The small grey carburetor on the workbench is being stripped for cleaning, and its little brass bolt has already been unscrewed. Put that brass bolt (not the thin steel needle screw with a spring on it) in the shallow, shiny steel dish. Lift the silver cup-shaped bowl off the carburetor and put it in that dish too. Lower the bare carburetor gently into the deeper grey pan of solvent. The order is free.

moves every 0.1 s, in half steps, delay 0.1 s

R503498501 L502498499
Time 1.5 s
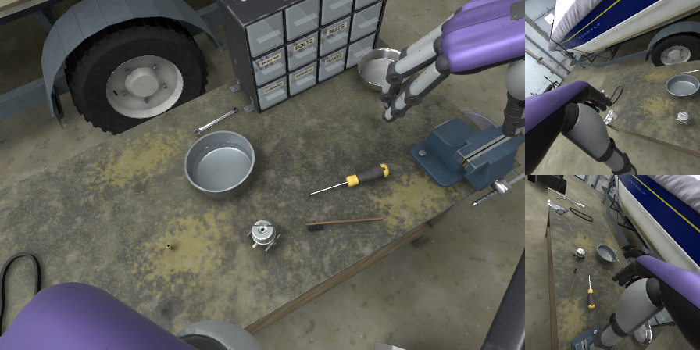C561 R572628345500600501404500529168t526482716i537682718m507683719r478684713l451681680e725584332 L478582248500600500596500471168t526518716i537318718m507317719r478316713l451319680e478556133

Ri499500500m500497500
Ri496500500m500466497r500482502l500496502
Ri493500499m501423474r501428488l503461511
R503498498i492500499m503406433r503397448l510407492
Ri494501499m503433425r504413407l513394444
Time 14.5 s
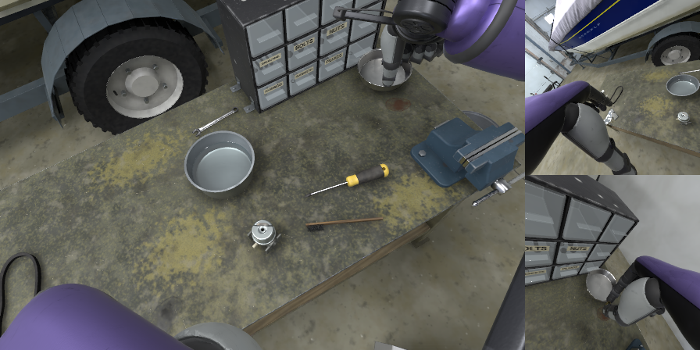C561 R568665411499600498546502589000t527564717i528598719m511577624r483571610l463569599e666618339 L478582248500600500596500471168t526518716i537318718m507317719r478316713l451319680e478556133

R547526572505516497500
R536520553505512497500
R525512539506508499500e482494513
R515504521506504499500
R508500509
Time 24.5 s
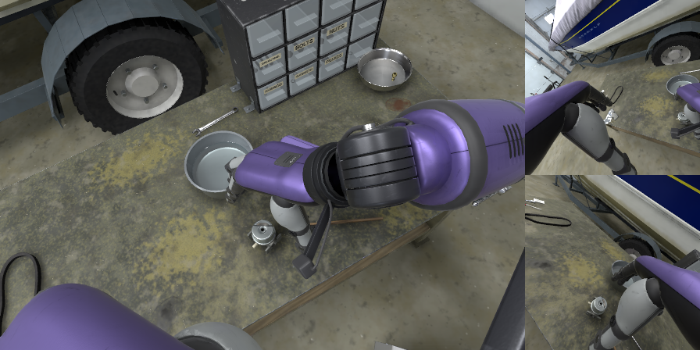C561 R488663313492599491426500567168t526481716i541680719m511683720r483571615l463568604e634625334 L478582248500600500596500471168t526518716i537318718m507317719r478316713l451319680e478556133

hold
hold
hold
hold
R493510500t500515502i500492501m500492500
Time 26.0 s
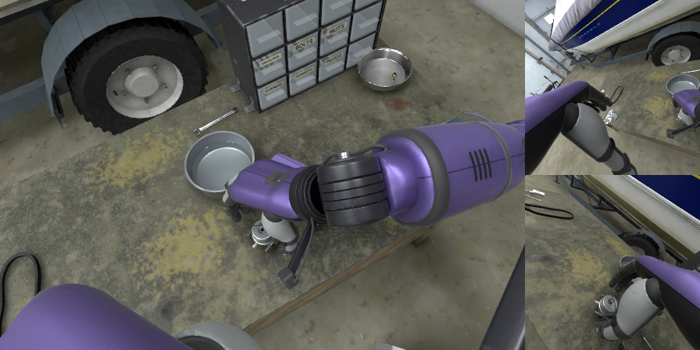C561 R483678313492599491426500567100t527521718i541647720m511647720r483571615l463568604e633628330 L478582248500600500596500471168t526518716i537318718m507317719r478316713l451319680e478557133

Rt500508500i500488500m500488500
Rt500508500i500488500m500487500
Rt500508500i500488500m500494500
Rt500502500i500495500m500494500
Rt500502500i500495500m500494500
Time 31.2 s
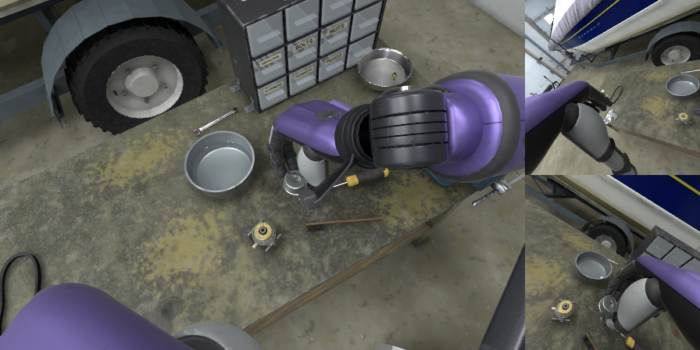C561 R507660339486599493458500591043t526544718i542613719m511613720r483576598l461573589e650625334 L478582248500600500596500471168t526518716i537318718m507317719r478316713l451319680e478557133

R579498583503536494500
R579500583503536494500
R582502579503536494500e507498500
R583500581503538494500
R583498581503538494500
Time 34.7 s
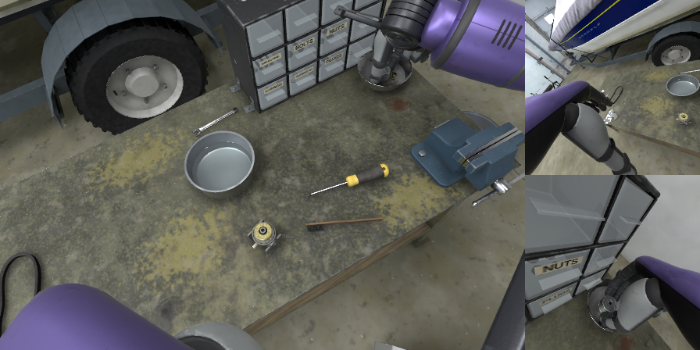C561 R567683431490599507557500582043t527544718i542613719m511613720r482575598l461573589e663622336 L478582248500600500596500471168t526518716i537318718m507317719r478316713l451319680e478557133

Rt500510498i499496499m500496498
Rt500503500i500499500m500499500
Rt500499500i500501500m500501500l500500501
Rt500498500i500502500m500502500l500500501
Rt500497500i500504500m500504501l501500500
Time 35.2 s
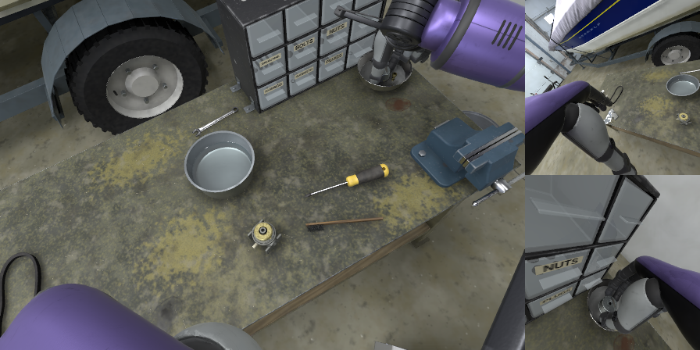C561 R567683431490599507557500582047t527541719i542614719m511614719r482575598l460573590e663622336 L478582248500600500596500471168t526518716i537318718m507317719r478316713l451319680e478557133

Rt500497500i500505500m500505501l501500500
Rt500497499i500506500m500510500r501496505l502497504
Rm500510500r500498505l501498505
Rm500509500r500497511l502497509
Rt499499500l501499505
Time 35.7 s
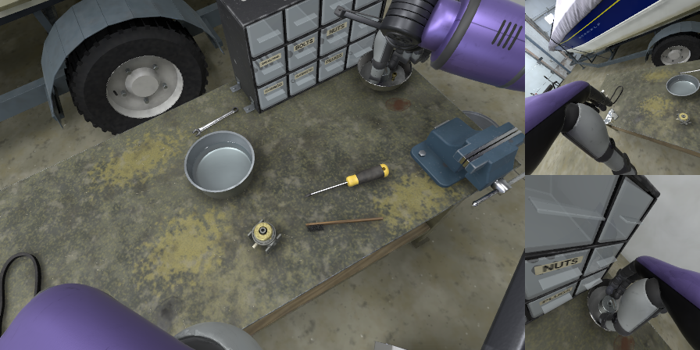C561 R567683431490599507557500582055t527541717i542621719m511622718r482572604l462570595e663622335 L478582248500600500596500471168t526518716i537318718m507317719r478316713l451319680e478557133

R502498499t499500500r500498511l502498509
R503482498t500503500i500498500m500500501r500499506l501499505
R504460500t500507499i499496499m500497500r500500499l501500501
R503438501499494498500t501511498i499495499m499494499r500500495l501501496
R502426496498488497500t500499500i500502500m500499500r500500502l500500502e494472534
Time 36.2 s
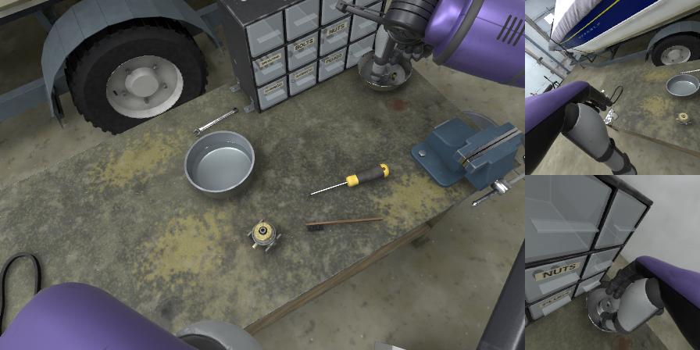C561 R567676431490599507556500583046t527547716i541618719m511620719r482571611l463569600e664621337 L478582248500600500596500471168t526518716i537318718m507317719r478316713l451319680e478556133

R499416482498478497500r500500504l500500503
R497414460497472495500t499493502r500500504
R493440430495472496500r500500501l500500501
R492472405495474496500r500500501e518496499
R484494391495472496500
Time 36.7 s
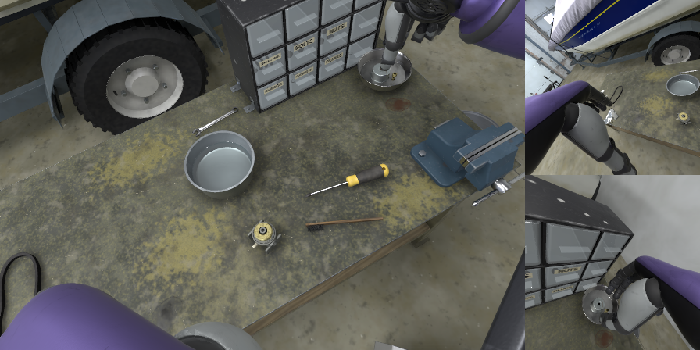C561 R566659417492600505536499593054t526542718i541621719m511622719r483571615l462569604e674615339 L478582248500600500596500471168t526518716i537318718m507317719r478316713l451319680e478556133

R478496392495472496500
R473494407495470496500l501500500e497498502
R470496422495466496500
R469496439495464499500
R468498449493462500500e502486515
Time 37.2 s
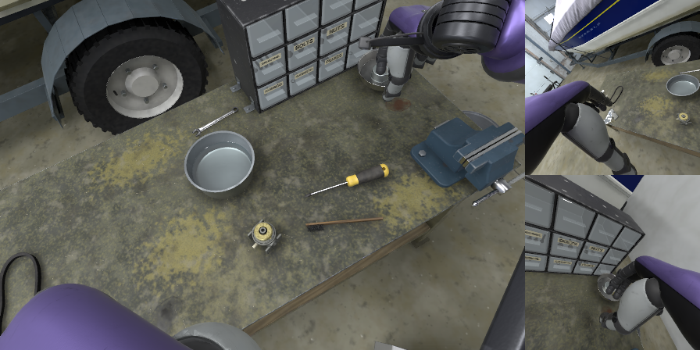C561 R559658394495600504507497600054t526542718i542621719m511622719r483571616l463569604e681614338 L478582248500600500596500471168t526518716i537318718m507317719r478316713l451319680e478556133

R466496455496462500500
R466496458497462502500
R464498459498462504500
R460496461499462503500e497480523
R462496462499462503500
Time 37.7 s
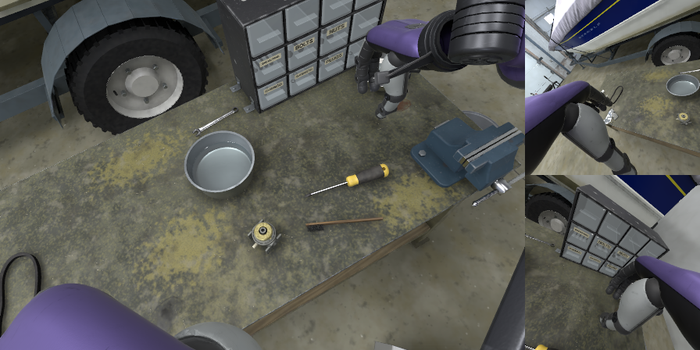C561 R549658383496600501472498596054t526542718i542621719m511622719r483571616l463569604e685608342 L478582248500600500596500471168t526518716i537318718m507317719r478316713l451319680e478556133

R462496462499462503500
R462498462498462504500
R460500461498462504500
R459498459500462504500
R459498459500462504500e482480525
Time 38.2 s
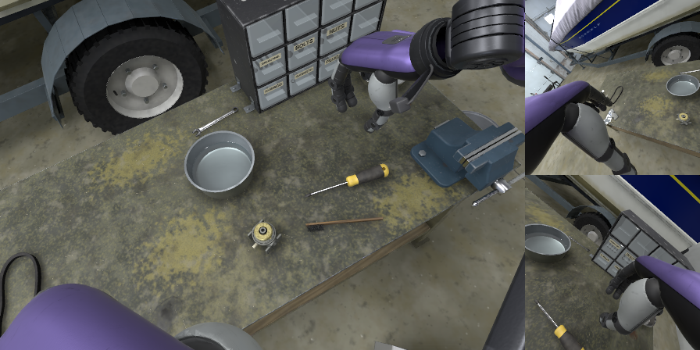C561 R538659372498600500441499580054t526542718i542621719m511622719r483571616l463569604e685602347 L478582248500600500596500471168t526518716i537318718m507317719r478316713l451319680e478556133

R458498457499462505500
R459496459499462505500
R461498458499464505500
R461498458499464505500
R461498458499462505500
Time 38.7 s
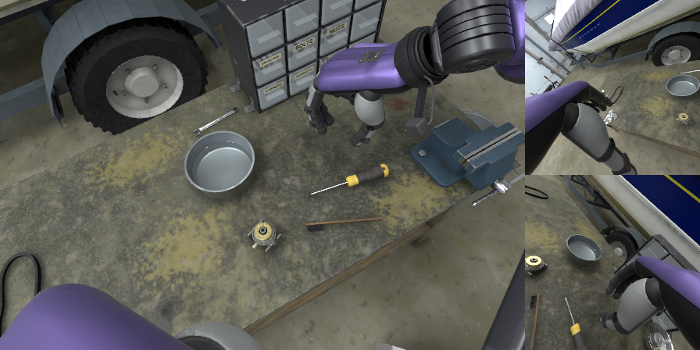C561 R526659361499600499416499555054t526542718i542621719m511622719r483571616l463569604e681594355 L478582248500600500596500471168t526518716i537318718m507317719r478316713l451319680e478556133

R459498459499462505500
R460496461499464505500
R460496461499464505500
R459496462498464508500
R459496462498464508500
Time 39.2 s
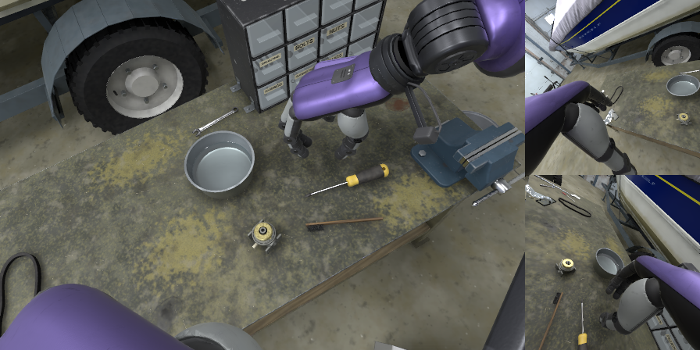C561 R517660351501600500403501526054t526542718i542621719m511622719r483571616l463569604e673589361 L478582248500600500596500471168t526518716i537318718m507317719r478316713l451319680e478556133

R459494462497464506500
R459494462497462506500
R459496462497464506500
R460496461498464508500
R459496459498464508500
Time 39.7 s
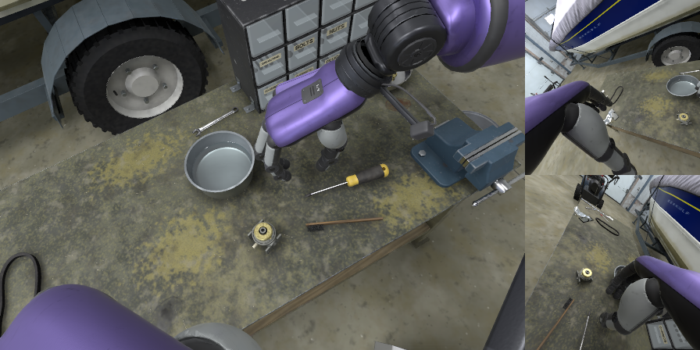C561 R504660339501600500401501487054t526542718i542621719m511622719r483571616l463569604e658587365 L478582248500600500596500471168t526518716i537318718m507317719r478316713l451319680e478556133

R459496459499464505500
R459498459499466505500
R462500460499466505500
R464504459498464504500
R462506460498464504500
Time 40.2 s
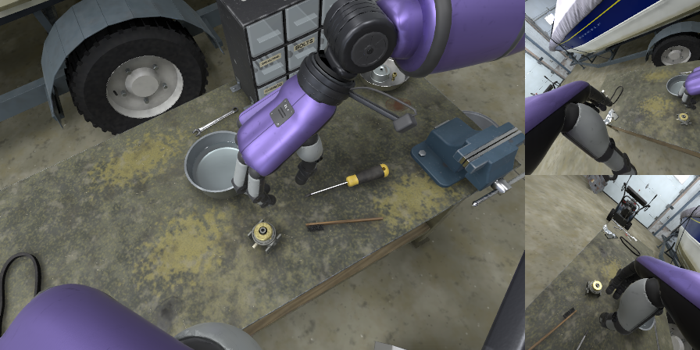C561 R494661329501600500412501453054t526542718i542621719m511622719r483571616l463569604e641592363 L478582248500600500596500471168t526518716i537318718m507317719r478316713l451319680e478556133

R462512460498464504500
R463514461499466503500
R468514465499470503500
R471512471499476503500
R481510479499482503500
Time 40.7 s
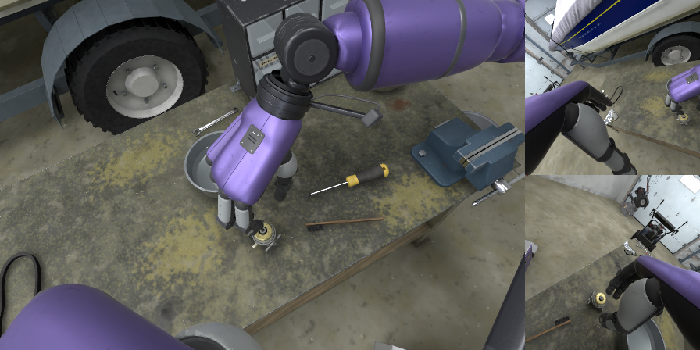C561 R484665319501600500430501428054t526542718i542621719m511622719r483571616l463569604e623598358 L478582248500600500596500471168t526518716i537318718m507317719r478316713l451319680e478556133

R487506487500488504500
R495502491
R501500497501500502500
hold
hold
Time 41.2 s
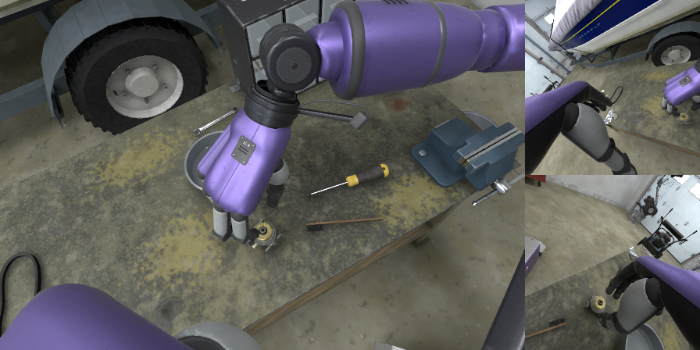C561 R482666317500600500435500424054t526542718i542621719m511622719r483571616l463569604e620599357 L478582248500600500596500471168t526518716i537318718m507317719r478316713l451319680e478556133

hold
hold
R503514489t500492500i500508500m500508500
R501530478t500491500i500510500m500510500
R501544474i500508500m500508500
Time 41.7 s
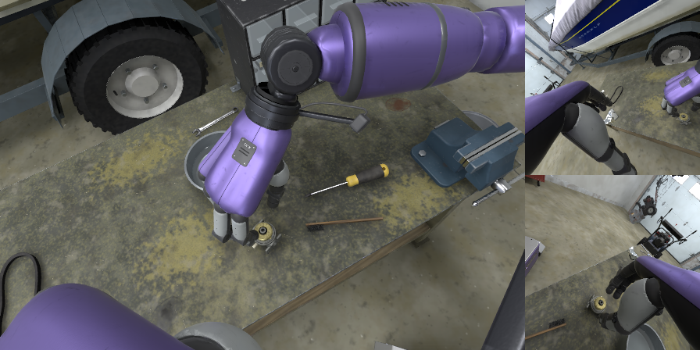C561 R483669315500600500435500424066t526536718i542628719m511628719r483571616l463569604e620600356 L478582248500600500596500471168t526518716i537318718m507317719r478316713l451319680e478556133

R498542480
R502542487
R503542494
R501538497
R499530498
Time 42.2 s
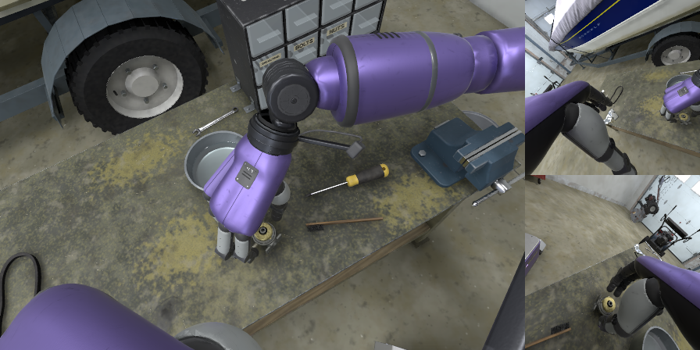C561 R482681312501600500435500424072t526533718i542631719m511631719r483571616l463569604e620605352 L478582248500600500596500471168t526518716i537318718m507317719r478316713l451319680e478556133

R501514497
hold
hold
hold
Rt500507500i500496500m500496500
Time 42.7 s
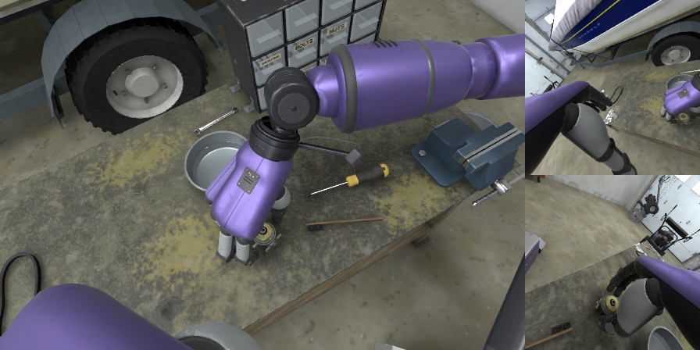C561 R482683312500600500435500424072t526533718i542631719m511631719r483571616l463569604e620606351 L478582248500600500596500471168t526518716i537318718m507317719r478316713l451319680e478556133

Rt500508500i500495500m500495500
Rt500508500m500495500
Rt500501500i500496500m500495500
Ri500496500m500495500
Ri500496500m500495500
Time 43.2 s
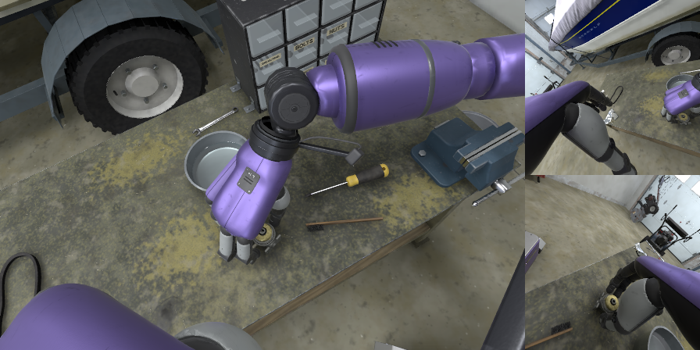C561 R482683312500600500435500424058t526540718i542624719m511623719r483571616l463569604e620606351 L478582248500600500596500471168t526518716i537318718m507317719r478316713l451319680e478556133

Ri500496500m500495500
Ri500496500m500495500
Ri500496500m500495500
Ri500496500m500495500
Ri500496500m500495500
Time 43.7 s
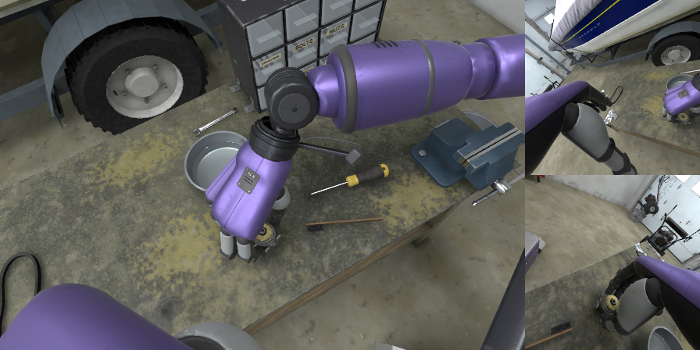C561 R482683312500600500435500424051t526539718i541618719m511616719r483571616l463569604e620606351 L478582248500600500596500471168t526518716i537318718m507317719r478316713l451319680e478556133

Ri500496500m499500500
Ri500496500m500501500
Ri500499500
Rt501509499i499498500m500496499r500500498l500500499
Rt501516497i499495499m500492498r500500495l500500495
Rt501520496i499492498m500491497r500500495l501501495
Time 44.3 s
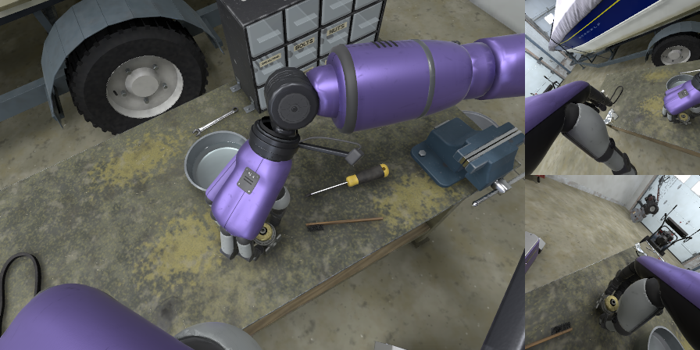C561 R482683312500600500435500424048t526540718i541615720m511614719r483571615l463569604e620606351 L478582248500600500596500471168t526518716i537318718m507317719r478316713l451319680e478556133

Rt501518496r500500495l501501496
Rt501518496i499490497m499490497r500501495l501501496
Rr500501495l501501496
Rr500501495l501501496
Rm500491497r500501495l500501496
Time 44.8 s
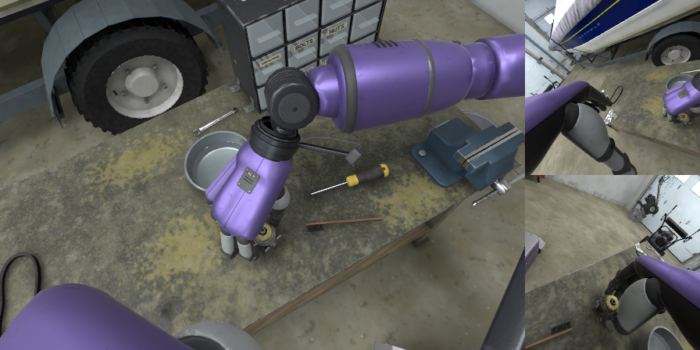C561 R482683312500600500435500424046t526542718i542614719m511613719r483571607l463570596e620606351 L478582248500600500596500471168t526518716i537318718m507317719r478316713l451319680e478556133

hold
R501494502i499492498r500501495l500501496
R500480500
R499462498r499502497l500501497
R501446497
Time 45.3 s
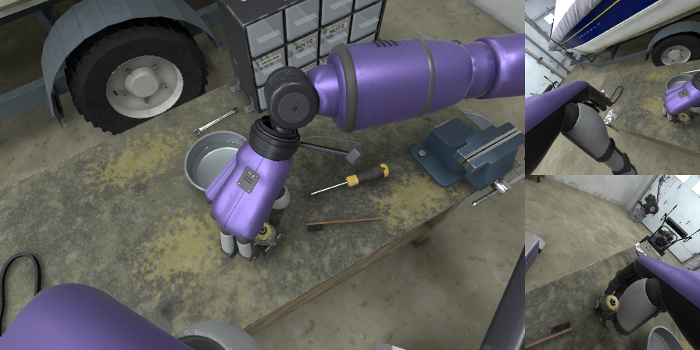C561 R482681312500600500435500424046t526542718i542614719m511613719r483572600l462572590e620605352 L478582248500600500596500471168t526518716i537318718m507317719r478316713l451319680e478556133

R502438499r499503498l500501499
R503438501
R501440502
R504452502
R501464502
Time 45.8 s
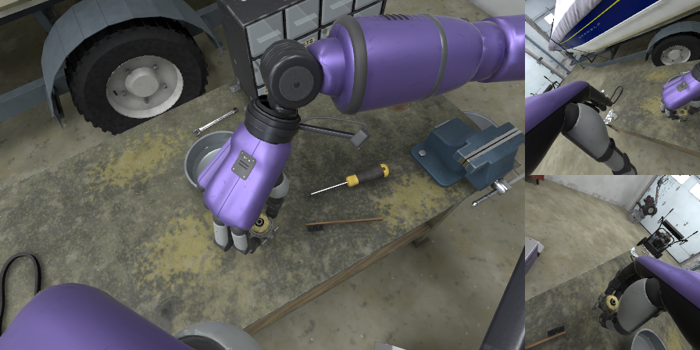C561 R482666312499600501435500424046t526542718i542614719m511613719r482575598l461573589e620600356 L478582248500600500596500471168t526518716i537318718m507317719r478316713l451319680e478556133

R503480501
hold
hold
hold
R494482513500510500500
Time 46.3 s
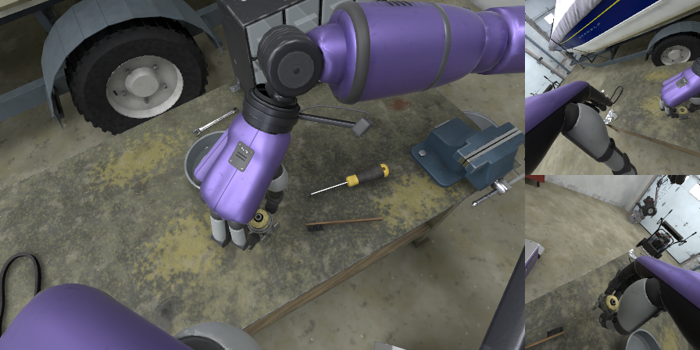C561 R482663312500600500435500424046t526542718i542614719m511613719r482575598l461573589e619599356 L478582248500600500596500471168t526518716i537318718m507317719r478316713l451319680e478556133

R486468527500520500500
R477460548500528500500
R473466560500534500500
R466476571498538501500
R459484576499538503500
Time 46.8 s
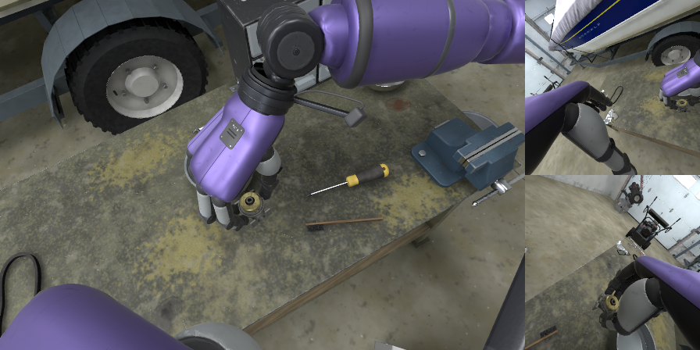C561 R476656323501600500419501441046t526542718i542614719m511613719r482575598l461573589e620596358 L478582248500600500596500471168t526518716i537318718m507317719r478316713l451319680e478556133

R459492580501538502500
R459496580504538502500
R459500580505538504500
R460504577505538504500
R463506571505534504500
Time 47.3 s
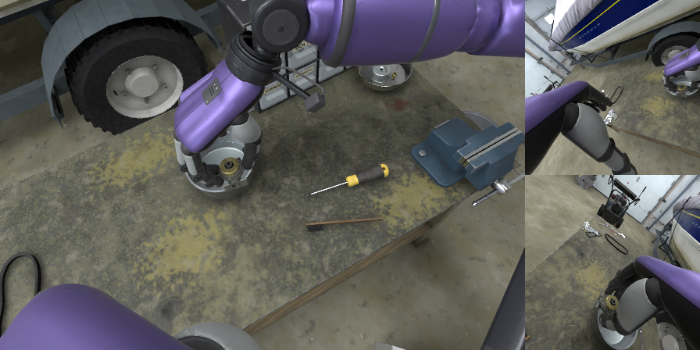C561 R464656344502600498404501473046t526542718i542614719m511613719r482575598l461573589e615596357 L478582248500600500596500471168t526518716i537318718m507317719r478316713l451319680e478556133

R468506560505528504500
R479504543506522503500
R488502530506516503500
R495500515
hold
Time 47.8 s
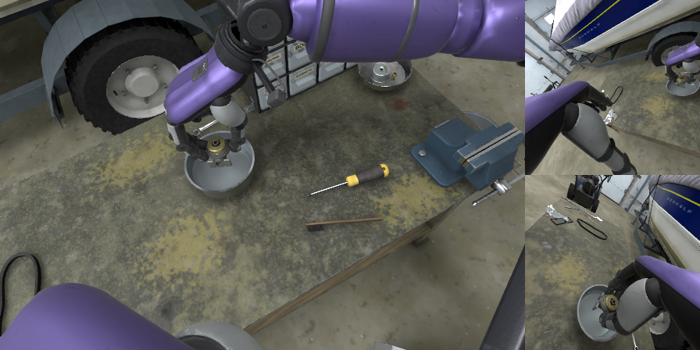C561 R458658357502600498400502494046t526542718i542614719m511613719r482575598l461573589e611597356 L478582248500600500596500471168t526518716i537318718m507317719r478316713l451319680e478556133

hold
hold
R500514500
R499534503501500502500
R501548502
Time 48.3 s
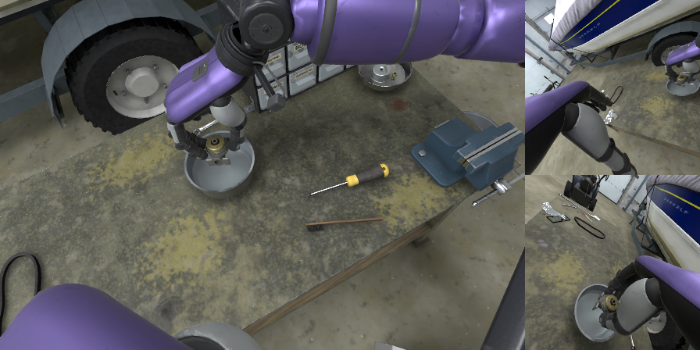C561 R457660358501600500400500495046t526542718i542614719m511613719r482575598l461573589e612598355 L478582248500600500596500471168t526518716i537318718m507317719r478316713l451319680e478556133

R501546502
R503544501
R504542500
R504538500
R503532501
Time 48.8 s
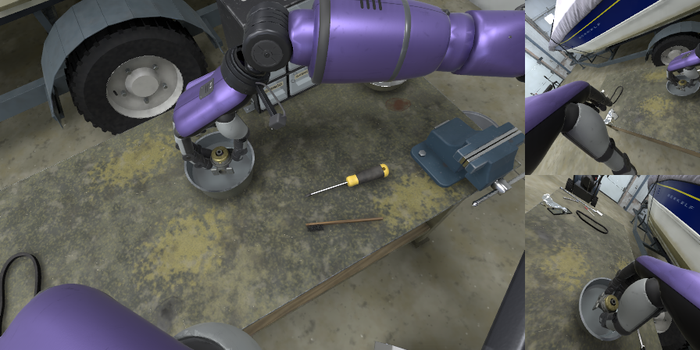C561 R457672358501600500400500494046t526542718i542614719m511613719r482575598l461573589e612601353 L478582248500600500596500471168t526518716i537318718m507317719r478316713l451319680e478556133

R502524499
R503522498
R503520498
R502518499
R502508499
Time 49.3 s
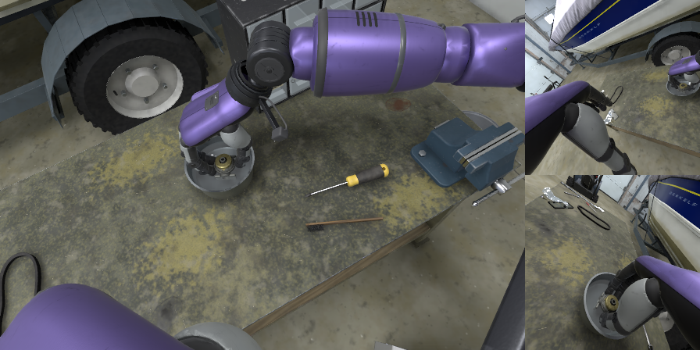C561 R457681358500600500400500494046t526542718i542614719m511613719r482575598l461573589e612604350 L478582248500600500596500471168t526518716i537318718m507317719r478316713l451319680e478556133

hold
hold
hold
R502498499
Rt501514498i499496499m500495498r500499503l501499503
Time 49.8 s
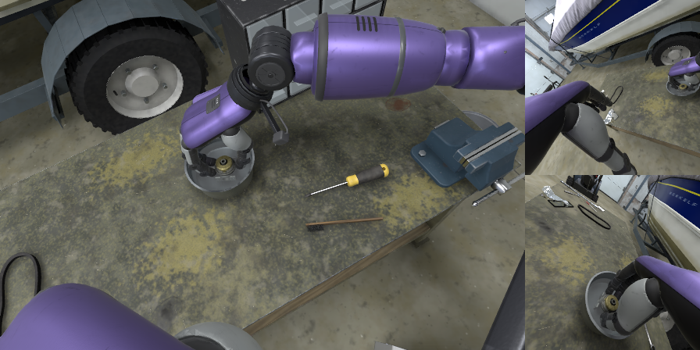C561 R457682358500600500400500495046t526542718i542614719m511613719r482575598l461573589e612604350 L478582248500600500596500471168t526518716i537318718m507317719r478316713l451319680e478556133

Rt500507499i499502499m500503499r500498507l501498506
Rt500501500i499507500m500508500r500496515l502495511
Ri500506500m500507500r500497512l501497511
Rt500499500i500504500m500506500
R503494501m500503500r500500504l500500503
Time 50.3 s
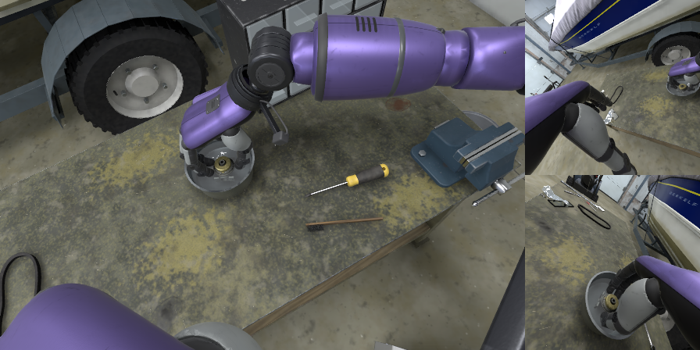C561 R457682358500600500400500495052t526543718i541621719m511620719r483571613l463568601e612604350 L478582248500600500596500471168t526518716i537318718m507317719r478316713l451319680e478556133

R503480501l501500502
R501460502i500499500
R500442500
R502432499m500499500
R503416498
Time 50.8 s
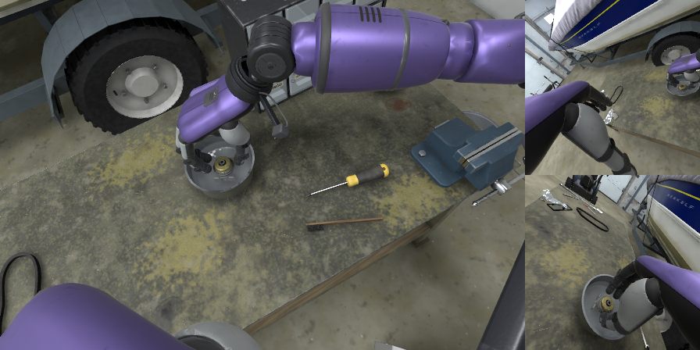C561 R457673358499600500400499495054t526542718i542621719m511623719r483571616l463569604e613601353 L478582248500600500596500471168t526518716i537318718m507317719r478316713l451319680e478556133

R507402500
R517392501
R528394500
R532406502
R532426502
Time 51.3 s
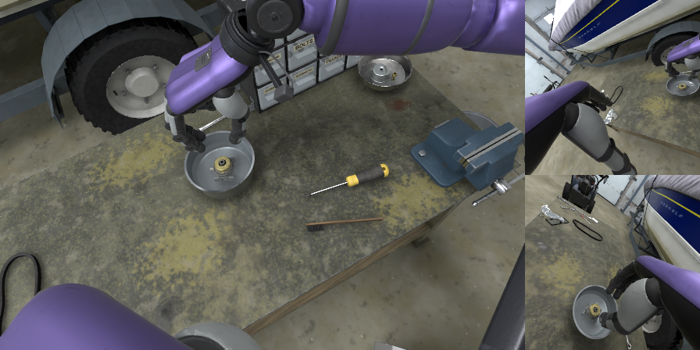C561 R461647358498600501400498495053t526542718i542621719m511622719r483571616l463569604e617593360 L478582248500600500596500471168t526518716i537318718m507317719r478316713l451319680e478556133

R526448501
R522466501
R513484502
hold
R502500499
